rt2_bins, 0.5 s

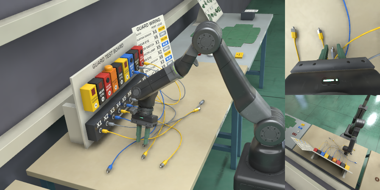R 573 111 39, 5 37 -93, 99 -14 -1, 28. Base. Camera -36 1201 914, 42 -78 -46, -90 -42 -10

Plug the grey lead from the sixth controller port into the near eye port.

0 125 108 115 128 128 128 189 128 128 128
